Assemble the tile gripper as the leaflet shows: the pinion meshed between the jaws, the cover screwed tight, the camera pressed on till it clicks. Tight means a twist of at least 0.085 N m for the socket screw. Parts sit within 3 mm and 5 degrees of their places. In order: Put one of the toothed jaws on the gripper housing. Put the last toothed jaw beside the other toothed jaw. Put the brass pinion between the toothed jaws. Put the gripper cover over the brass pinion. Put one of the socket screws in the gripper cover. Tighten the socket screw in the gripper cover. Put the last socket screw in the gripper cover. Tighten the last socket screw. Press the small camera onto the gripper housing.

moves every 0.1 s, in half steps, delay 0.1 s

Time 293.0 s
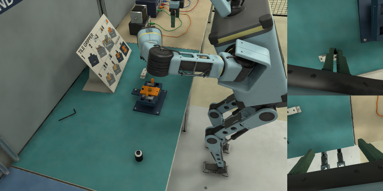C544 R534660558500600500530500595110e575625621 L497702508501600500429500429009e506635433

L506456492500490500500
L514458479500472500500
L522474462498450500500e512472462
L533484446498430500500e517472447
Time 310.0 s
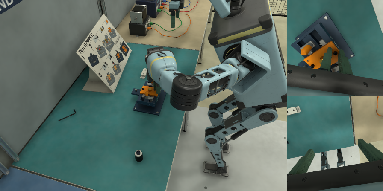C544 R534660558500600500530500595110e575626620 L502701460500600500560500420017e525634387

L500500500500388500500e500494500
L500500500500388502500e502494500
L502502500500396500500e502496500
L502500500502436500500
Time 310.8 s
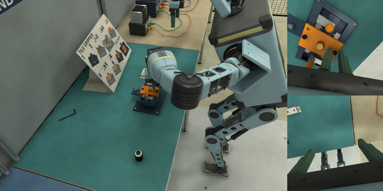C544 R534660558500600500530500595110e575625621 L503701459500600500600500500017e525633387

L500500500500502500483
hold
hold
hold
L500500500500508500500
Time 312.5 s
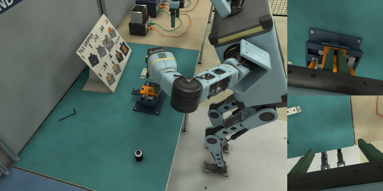C544 R534660558500600500530500595110e575625620 L503701459500600500439500421009e525636386

L500500502500612500500
L500500502500610500500
L500500502500610500500e500502500
L502498502500612500500e500498500
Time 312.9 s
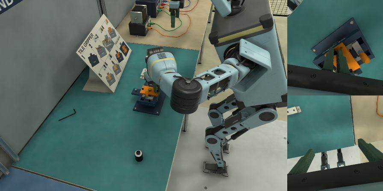C544 R534660558500600500530500595110e575625621 L503701459500600500400500492009e525637386

L502498502500612500500e500502500
L502498502500612500500e500502500
L502498502500612500500e498508500
L502498502500612500500e500504498
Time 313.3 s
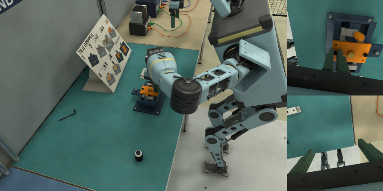C544 R534660558500600500530500595110e575625621 L503701459500600500427500569009e525638386

L502498502500612500500e500502500
L502498502500610500500e500504500
L502498502500610500500e500502500
L502498502500612500500e498502502
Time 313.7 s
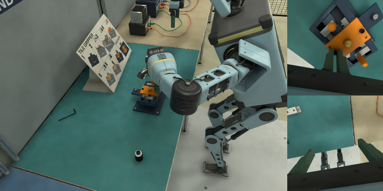C544 R534660558500600500530500595110e575626621 L503701459500600500491500600009e525638386

L502498502500612500500e498506500
L503498503500612500500e498506500
L503498503500612498500e498502500
L503498503500604498500e498500502
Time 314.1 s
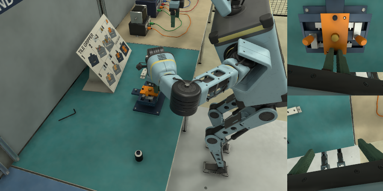C544 R534660558500600500530500595110e575625621 L502701459499600500568500573009e524639386

L503498503500564500500
L503498503500524500514
L503498503502504500508
hold
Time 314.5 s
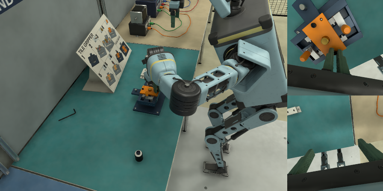C544 R534660558500600500530500595110e575625621 L503701460500600500591500541017e524639386

hold
L500500498500492500500
L500500498500454500500
L500500500500412500500
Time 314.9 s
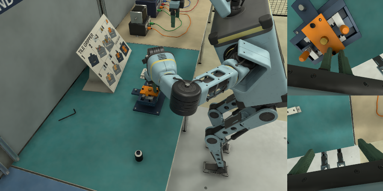C544 R534660558500600500530500595110e575625621 L503701460500600500588500547017e524640386

L500500500500392500500e500492502
L500500500500390500500
L500500500500390500500
L500500500500388500500e500496500
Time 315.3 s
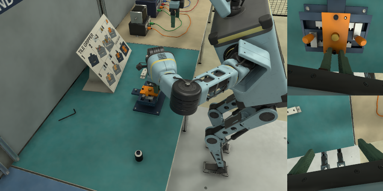C544 R534660558500600500530500595110e575625621 L503701460500600500519500598017e524639386

L498500500500388500500e500492500
L498500500500390500500e500494500
L500502500502390500500e502498500
L500500500502388500500e502496500
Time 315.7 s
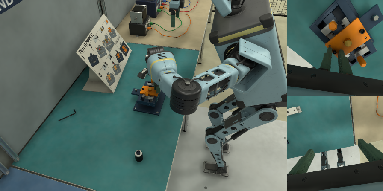C544 R534660558500600500530500595110e575625621 L503701460500600500440499580017e525638386

L502498500500388500500e500496502
L500500500500390500500e500494502
L500502500500390500500e500498500
L498498500500388500500e500494500
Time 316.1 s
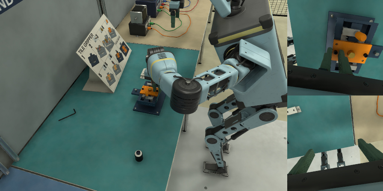C544 R534660558500600500530500595110e575625621 L503701460499600500400499509017e525637386

L500500500500388500500e498496502
L500500500500390500500e500496500
L500500500502390500500e502496500
L500500500502390500500e502494500
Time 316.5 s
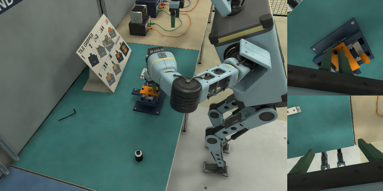C544 R534660558500600500530500595110e575625621 L503701460499600500426499432017e525636386

L500500500500388500500e500494502
L500498500500388500500e500494502
L500500500502388500500e500496502
L500498500502390500500e502494500
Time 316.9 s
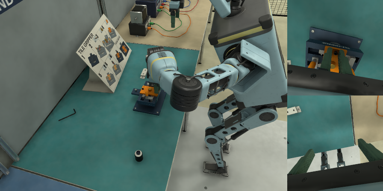C544 R534660558500600500530500595110e575625620 L503701460499600500501500400017e525635387

L500502498500390500500e500496502
L500500500500390500500e500496502
L500498500500388500500e500494502
L500500500500388500500e500494500
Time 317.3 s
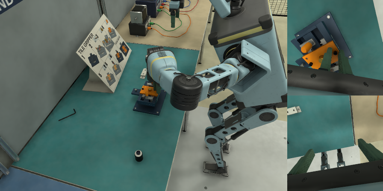C544 R534660558500600500530500595110e575626620 L503701460499600500575500433017e525633387

L500502500502390500500e500494502
L500500500502398500500
L500500500500434500500
hold
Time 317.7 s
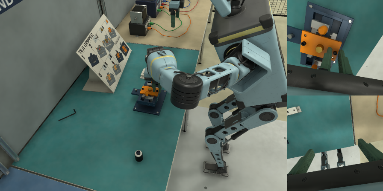C544 R534660558500600500530500595110e575625621 L503701460500600500600500493017e525633387

hold
hold
hold
L500500498500500500483
hold
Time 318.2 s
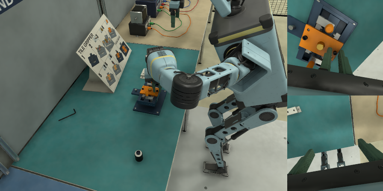C544 R534660558500600500530500595110e575625621 L502701459500600500600500498015e525633387

hold
hold
L500500500500508500500
L500502500500546500500
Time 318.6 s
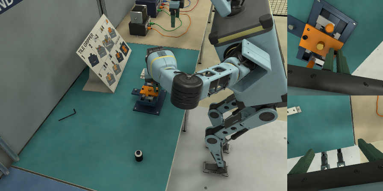C544 R534660558500600500530500595110e575625621 L502701459500600500600500496009e525633387

L500502500500588500500e500504498
L500502500500608500500e500502500
L500502500500612500500e500504500
L500502500500610500500e500508498
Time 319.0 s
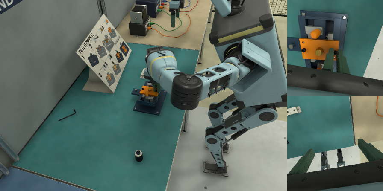C544 R534660558500600500530500595110e575625621 L503701459500600500578500438009e525634387

L500502500500610500500e500506498
L500502500500612500500e498506500
L500502500500612500500e498506502
L500500500500610500500e500506500
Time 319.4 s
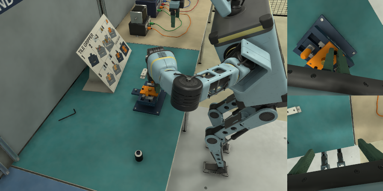C544 R534660558500600500530500595110e575625621 L503701459500600500506500400009e525635386

L500500500500610500500e498506502
L500500500500612500500e498504502
L500500500500612500500e498506500
L500500500500612500500e500506498
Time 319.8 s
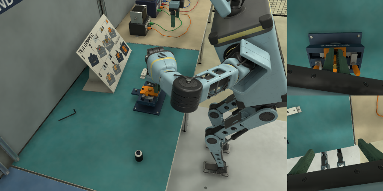C544 R534660558500600500530500595110e575625621 L503701459500600500430500428009e525636386

L500500500500610500500e500502500
L500500500500610500500e498504502
L500500500500612502500e500504500
L500500500500612502500e500504500
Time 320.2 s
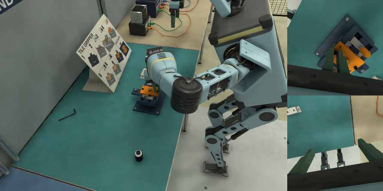C544 R534660558500600500530500595110e575625621 L503701459500600500400500503009e525637386

L500500502500612500500e498506500
L500500502500612500500e498506500
L502500500500610500500e500504498
L502500500500610500500e500502500
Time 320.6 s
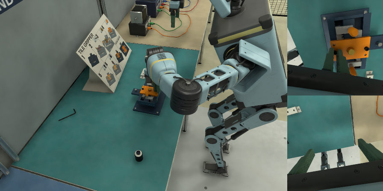C544 R534660558500600500530500595110e575625621 L503701459500600500444500583009e525638386

L502500500500612500500e500502500
L502500500500612500500e500506498
L502500500500612500500e500504498
L502500500500610500500e500502500
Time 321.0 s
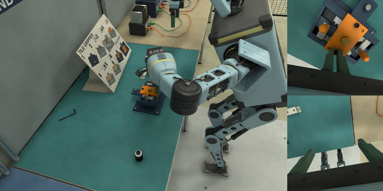C544 R534660558500600500530500595110e575625621 L502701459500600500524500597009e525639386

L502500500500610500500e500504500
L502498500500612500500e500504500
L502498500500604500500e500502500
L502498500500566500500
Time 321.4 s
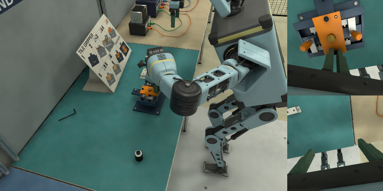C544 R534660558500600500530500595110e575626621 L502701459500600500587500549009e525639386

L500498500500524500515
L500498500500502500508
hold
hold
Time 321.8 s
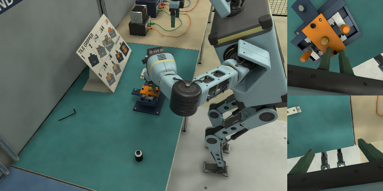C544 R534660558500600500530500595110e575626620 L503701459500600500592500540017e525640386

L500500500500492500500
L500500500500454500500
L500500500500412500500
L500502500500392500500e500496500
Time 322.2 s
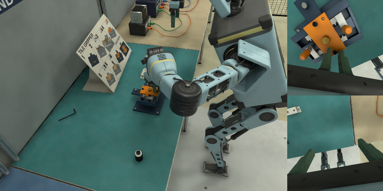C544 R534660558500600500530500595110e575626620 L503701459500600500580500561017e525640386

L500502500500390500500e500492502
L500502500500390500500e500492502
L502502500500388498500e500498500
L500498502500388500500e500496500
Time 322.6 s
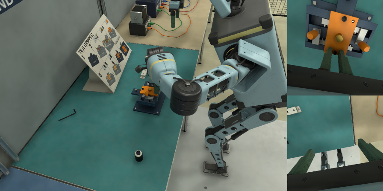C544 R534660558500600500530500595110e575625621 L503701459500600500499500600017e525638386

L500500500500388500500e500498500
L500500500500390500500e500498500
L500500500500390500500e500494502
L500502500500388500500e500494502
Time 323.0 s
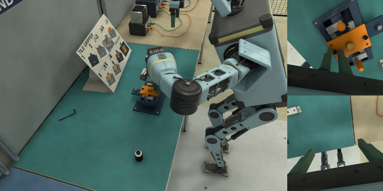C544 R534660558500600500530500595110e575625621 L503701459500600500425500566017e525638386

L500498500500388500500e502496498
L500500500500390500500e500496500
L500502500500388500500e500496500
L500500500500388500500e502496498
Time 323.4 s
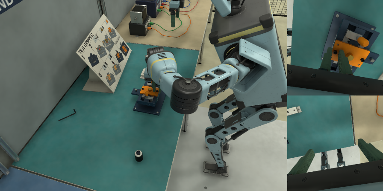C544 R534660558500600500530500595110e575625621 L503701459500600500401500489017e525637386

L500498500500388500500e502494500
L500500500500388500500e502494498
L500500498500390500500e502496498
L498500500502390500500e502494500
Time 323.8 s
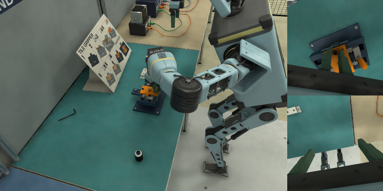C544 R534660558500600500530500595110e575625621 L503701459499600500434499425017e525636386

L500502500502388500500e500496502
L500498502500388500500e500494502
L500500500500390500500e500494502
L500500500500390500500e500496502
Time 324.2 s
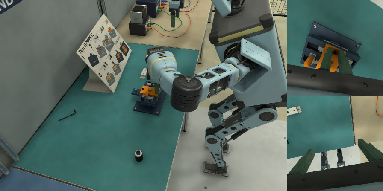C544 R534660558500600500530500595110e575626621 L503701459500600500521500402017e525635386

L500498500500388500500e500494502
L500500500500388498500e498496502
L500498500500388500500e500494500
L500500500500390500500e502494500
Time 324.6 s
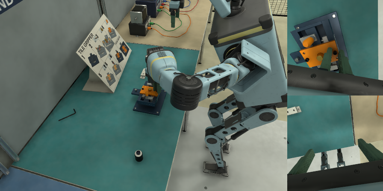C544 R534660558500600500530500595110e575625621 L502701459500600500587500450017e525633387

L502504500500396500500e502496500
L500500500500434500500e502498498
Le502496498
hold
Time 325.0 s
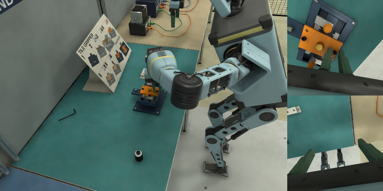C544 R534660558500600500530500595110e575625621 L503701459500600500600500498017e525633387

hold
L500500500500500502483
hold
hold
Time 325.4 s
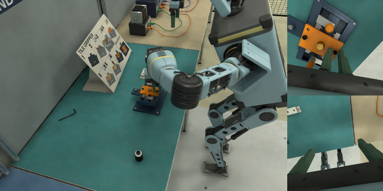C544 R534660558500600500530500595110e575625621 L502701459500600500600500498009e525633387

hold
L500500500500508498500
L500500500500546498500
L500500500500588500500
